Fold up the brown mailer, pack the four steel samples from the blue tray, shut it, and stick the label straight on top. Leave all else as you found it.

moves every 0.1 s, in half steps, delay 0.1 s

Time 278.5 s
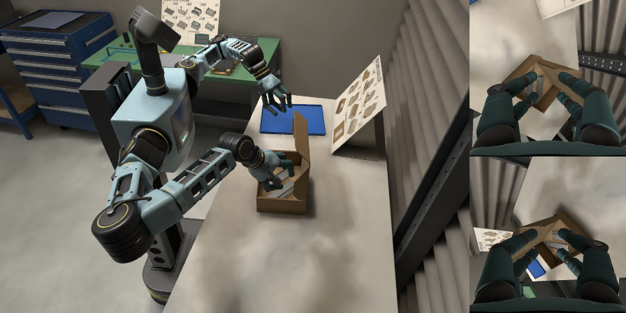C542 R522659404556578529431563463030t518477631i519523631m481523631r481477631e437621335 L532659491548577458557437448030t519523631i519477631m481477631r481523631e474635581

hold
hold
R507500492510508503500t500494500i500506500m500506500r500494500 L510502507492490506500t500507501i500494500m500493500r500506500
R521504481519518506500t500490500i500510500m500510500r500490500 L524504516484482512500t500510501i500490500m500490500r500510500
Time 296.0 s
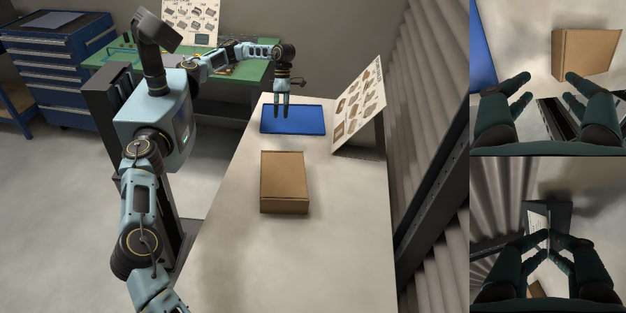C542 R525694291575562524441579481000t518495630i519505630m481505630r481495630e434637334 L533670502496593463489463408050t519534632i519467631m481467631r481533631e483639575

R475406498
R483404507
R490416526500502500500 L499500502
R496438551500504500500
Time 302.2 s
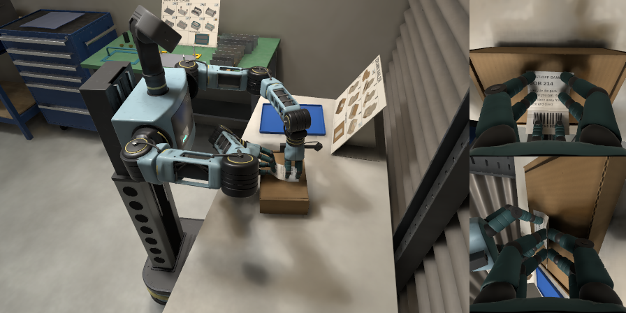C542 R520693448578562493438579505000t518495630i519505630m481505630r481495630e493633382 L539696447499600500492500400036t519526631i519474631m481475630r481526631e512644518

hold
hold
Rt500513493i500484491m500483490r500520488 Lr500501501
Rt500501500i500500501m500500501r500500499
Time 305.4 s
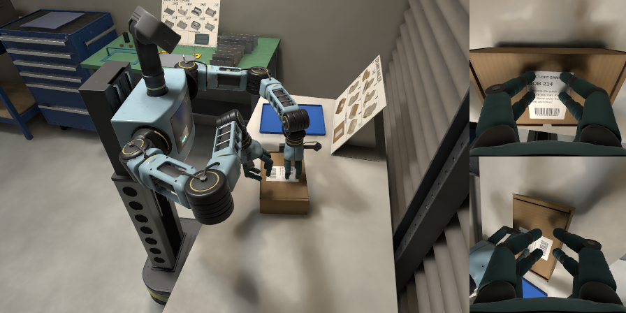C542 R510680430541591497410541486016t518484631i519516632m481515632r481484631e477623356 L538697447501600500492500400036t519526631i519474631m481471632r481526631e512645519

Lm500502500
hold
Lm500502499
Lm500502499
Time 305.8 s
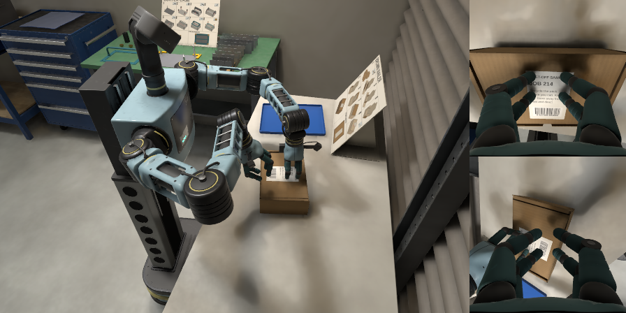C542 R510680430541591497409540486016t518484631i519516632m481515632r481484631e477622357 L538697447501600500492500400036t519526631i519474631m481472631r481526631e512645519

Lm500502499
Li500499501m500501500
R501502503
Lt500502500
hold
R501500503
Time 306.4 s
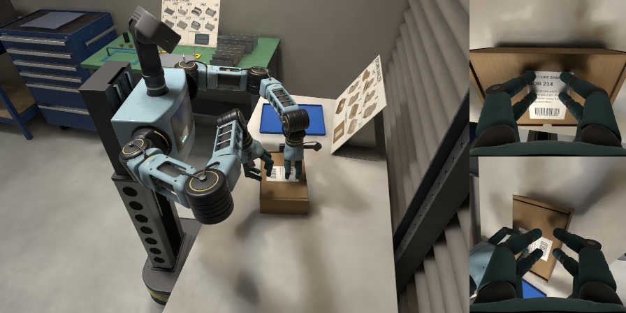C542 R510680430541591496409540486016t518484631i519516632m481515632r481484631e477622357 L538697447501600500492500400036t519526631i519474631m481474631r481526631e512645519

hold
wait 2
R504496487501486503500t500488500i500512499m500513499r500488500 L499498502
R509492471501470503500t500478500i500522499m500523499r500478500 L497488501t500501501
R513488452501448504500 L487484502
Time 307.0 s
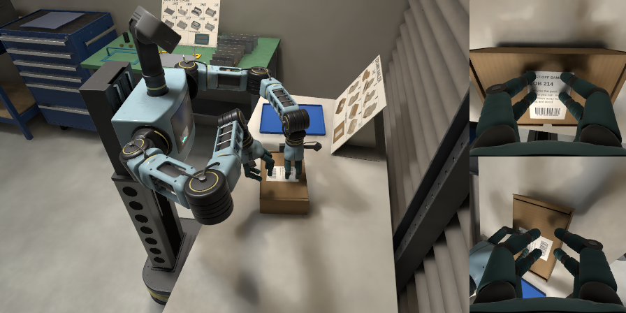C542 R511680429540591498410540483026t518478631i519521631m481521631r481479631e477623356 L539697447501600500492500400036t519527631i519475631m481474631r481526631e512645519

R515484438503434503500t500488500m500513500 L472482502i500498500
R517480428503424503500i500506500 L461488503t500499499i500500499
R520478424503422503500m500502500 L459496504
R522478423501420504500 L472508504
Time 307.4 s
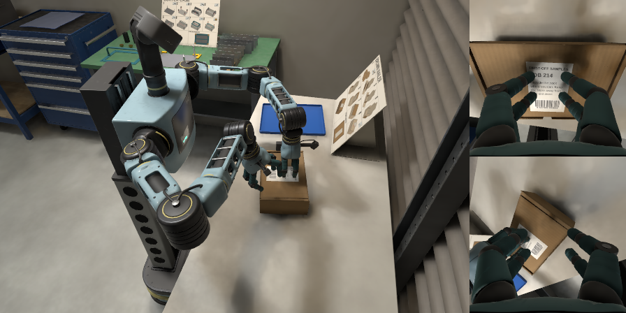C542 R514677420536592514420538453059t518462631i519537631m481537631r481463631e464626345 L535694447501600500492500400037t519527631i519473631m481474631r481526631e512644520

R524480424501418504500 L484516503
R523480426503418505500 L493518502
R523480426503418503500e472504489 L495516503
R523480428503420503500
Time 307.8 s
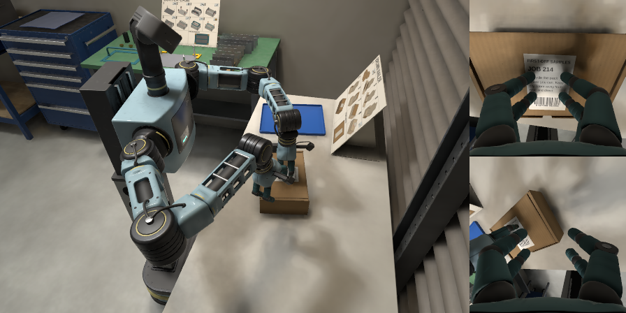C542 R518674406521593530453537420060t518462631i519538631m481538631r481462631e450630338 L532697447500600500492500400036t519526631i519474631m481474631r481526631e512645521

R522480429501422503500 L497500503
R519484441501432503500 L497492503
R514488456501446503500 L493482502t500500501
R508492473501468503500 L482482503
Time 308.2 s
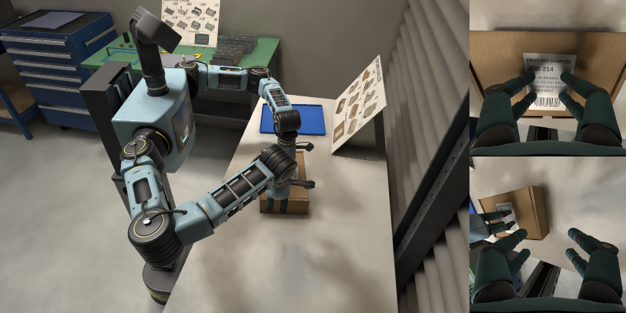C542 R521671396507593537483538409060t518462631i519538631m481538631r481462631e451630338 L532697447500600500492500400036t519526631i519474631m481474631r481526631e512645521

L467486504
L458494506
R497498501498498499500 L458500506
L469508505
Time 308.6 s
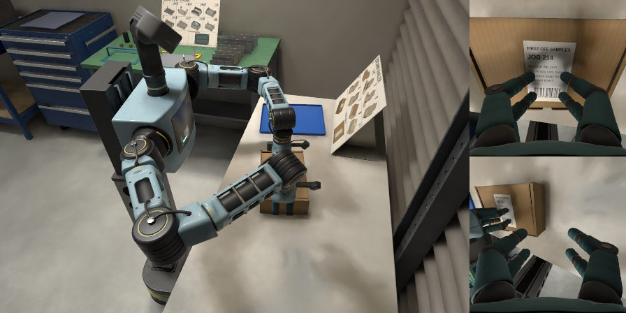C542 R522670393503592538492538408060t518462631i519538631m481538631r481462631e452630338 L526694448501600500492500400037t519526632i519474631m481474631r481526631e512645523

L482516503
L491518501
L495516503
hold
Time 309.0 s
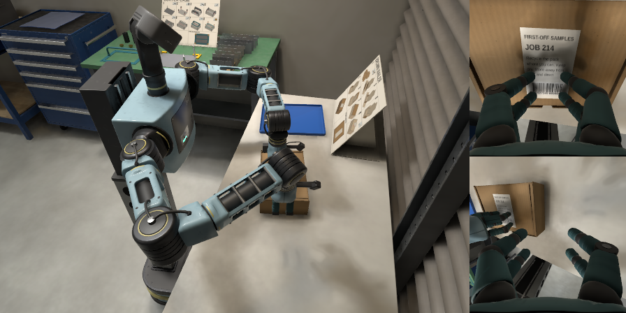C542 R522670393503593537493538408060t518462631i519538631m481538631r481462631e452630338 L524697448500600500492500400036t519526631i519474631m481474631r481526631e512646523

hold
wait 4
R497498503 Lt499500499
hold
Li500501501
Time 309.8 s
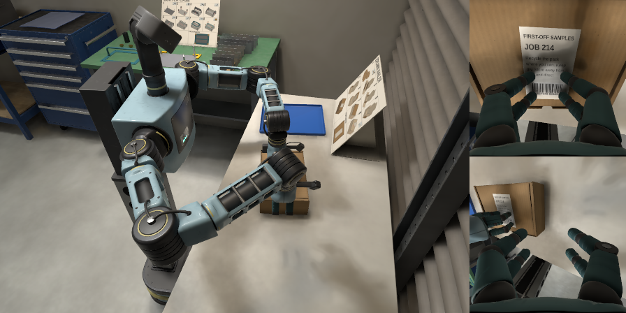C542 R521670393503593537493538408060t518462631i519538631m481538631r481462631e452630338 L524697448501600500492500400036t518526630i519474631m481474631r481526631e512646524

L499504502
Lt500500501i500500501
hold
hold
L501480503t501500500
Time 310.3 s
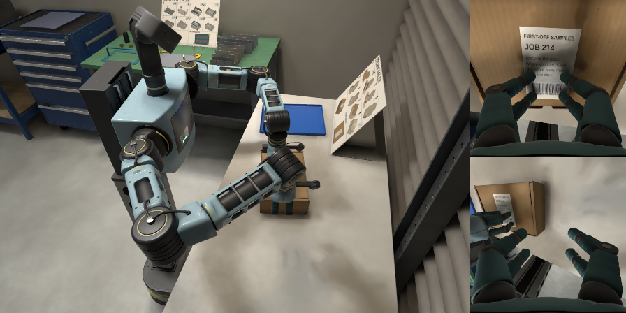C542 R521670393503593537493538408060t518462631i519538631m481538631r481462631e452630338 L524697448501600500492500400036t518526631i519474631m481474631r481526631e512646523

L503454503
L505430510497500501500
L504422520496500501500
R497498503 L504432547491500501500
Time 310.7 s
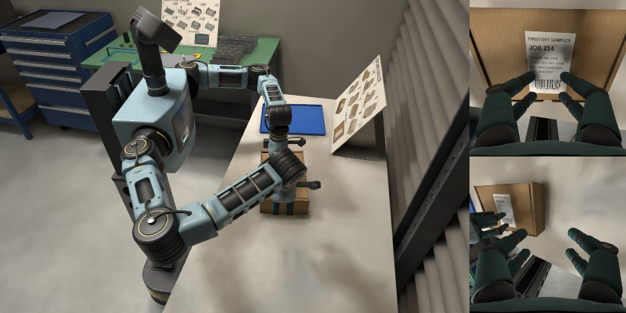C542 R522670393503593538493538408060t518462631i519538631m481538631r481462631e452630338 L525688449500600499492499400036t519526631i519474632m481474631r481526631e512642525

L508446576487500502500
L511456611479500502500
L515460639474500502500
L516462656470500503500
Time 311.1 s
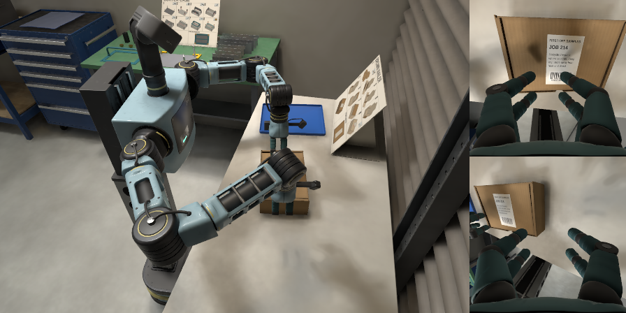C542 R522670393503593538493538408060t518462631i519538631m481538631r481462631e452630338 L527680463500599488492488401036t519526631i519474632m481474631r481526631e508641542

L514462662470500503500
L514462662470500503500
L513462657472500504500
L512468634476500503500
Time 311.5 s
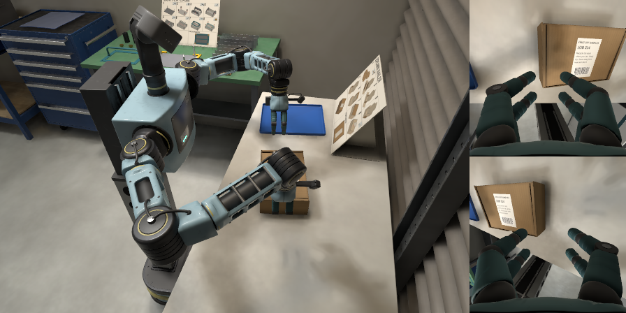C542 R521670394503593538493538408060t518462631i519538631m481538631r481462631e452630338 L530674489498596471492471405036t519526631i519474632m481474631r481526631e492641568

L509474604480500502500
L505484563
hold
L499498510
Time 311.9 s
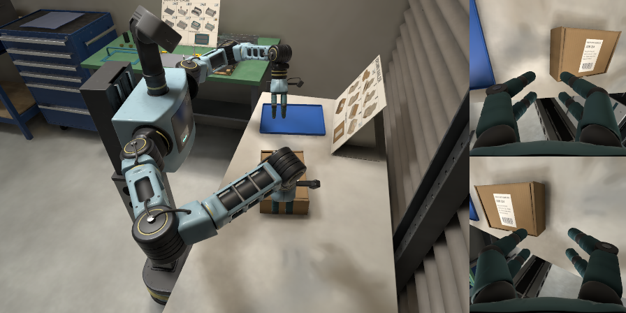C542 R521670394503593537493537408060t518462631i519538631m481538631r481462631e452630338 L531670502498593463493463408036t519526631i519474632m481474631r481526631e482640576

L499500502500500500500
L497500501
hold
hold
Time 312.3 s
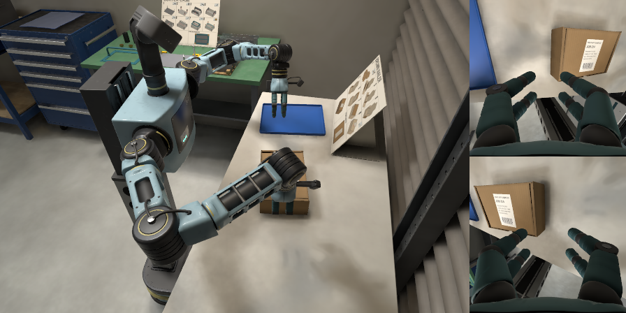C542 R522670394503593537493537408060t518462631i519538631m481538631r481462631e452630338 L531671502498593463493463408036t519526631i519474632m481474631r481526631e482640576

hold
hold
hold
L499498497
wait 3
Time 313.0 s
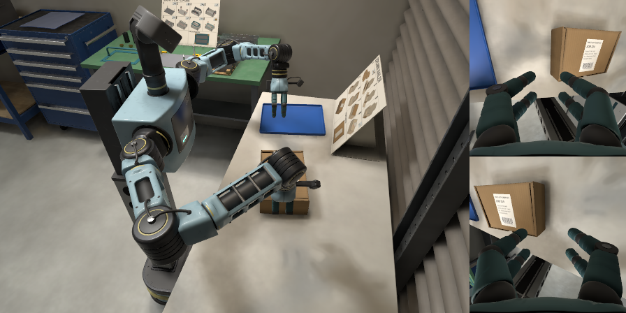C542 R522670394503593537493537408060t518462631i519538631m481538631r481462631e452630338 L531670502497593463493463408036t519526631i519474632m481474631r481526631e482640576

hold
hold
hold
hold
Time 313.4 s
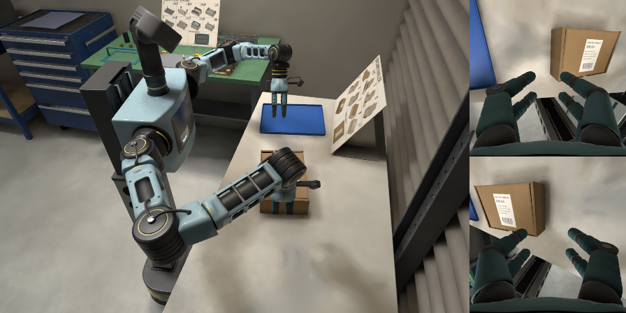C542 R522670394503593537493537408060t518462631i519538631m481538631r481462631e452630338 L531670502497593463493463408036t519526631i519474632m481474631r481526631e482640576

hold
hold
hold
hold
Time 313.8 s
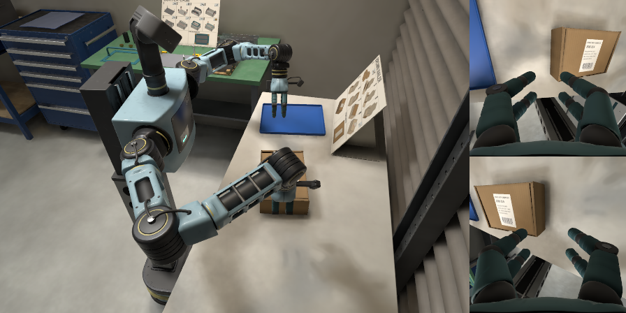C542 R522670394503593537493537408060t518462631i519538631m481538631r481462631e452630338 L531670502497593463493463408036t519526631i519474632m481474631r481526631e482640576

done
